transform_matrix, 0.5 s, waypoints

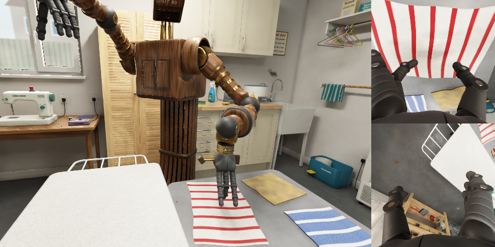R 676 14 1334, 0 0 -100, 0 100 0, 126, tips 0 -75 145, 23 74 147, 0 74 147, -23 74 147. L 418 501 820, 0 0 -100, -87 -49 0, 74, tips 0 52 145, 23 -102 130, 0 -40 147, -23 -102 130. Camera 1038 668 1220, -86 -45 -24, -47 88 3
right matrix: -1.000 0.000 0.000 0.676 0.000 1.000 0.000 0.014 0.000 0.000 -1.000 1.334; gripper: 0.126; thumb: 0.000 -0.075 0.145; index: 0.023 0.074 0.147; middle: 0.000 0.074 0.147; ring: -0.023 0.074 0.147
left matrix: 0.491 -0.871 -0.002 0.418 -0.871 -0.491 -0.004 0.501 0.002 0.004 -1.000 0.820; gripper: 0.074; thumb: 0.000 0.052 0.145; index: 0.023 -0.102 0.130; middle: 0.000 -0.040 0.147; ring: -0.023 -0.102 0.130

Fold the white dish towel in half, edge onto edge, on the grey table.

right matrix: -1.000 0.001 0.000 0.676 0.001 1.000 0.000 0.014 0.000 0.000 -1.000 1.334
left matrix: 0.490 -0.872 -0.004 0.419 -0.872 -0.490 -0.004 0.504 0.002 0.006 -1.000 0.800; gripper: 0.041; thumb: 0.000 0.032 0.144; index: 0.023 -0.101 0.131; middle: 0.000 -0.016 0.143; ring: -0.023 -0.101 0.131
